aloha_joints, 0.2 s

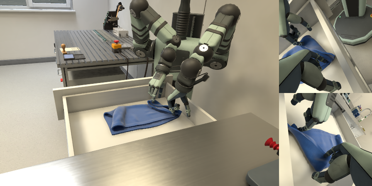R joints 144 -3 65 122 66 -4 39, 415 -6 809, 3 -2 -100, 98 -18 3, 30, tips 13 10 105, 13 69 105, 6 37 62, -8 34 55. L joints 144 1 14 93 -7 -55 -98, 486 119 805, 16 36 -92, 38 84 39, 41, tips 13 -3 105, 12 -76 106, 5 -37 62, -8 -34 55. Torso joints 509. Camera 1155 200 1221, -83 -32 -45, -38 92 4
[2.508, 0.020, 0.247, 1.625, -0.124, -0.958, -1.704, 0.50, 0.013, -0.003, 0.105, 0.012, -0.076, 0.106, 0.005, -0.037, 0.062, -0.008, -0.034, 0.055, 2.505, -0.051, 1.139, 2.130, 1.160, -0.063, 0.679, 0.38, 0.013, 0.010, 0.105, 0.013, 0.069, 0.105, 0.006, 0.037, 0.062, -0.008, 0.034, 0.055, 0.509]

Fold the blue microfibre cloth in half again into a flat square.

[2.508, 0.020, 0.247, 1.625, -0.124, -0.958, -1.704, 0.49, 0.013, -0.004, 0.105, 0.013, -0.075, 0.105, 0.005, -0.037, 0.062, -0.008, -0.034, 0.055, 2.507, -0.051, 1.141, 2.130, 1.160, -0.065, 0.681, 0.38, 0.012, 0.009, 0.105, 0.013, 0.069, 0.105, 0.006, 0.037, 0.062, -0.008, 0.034, 0.055, 0.509]
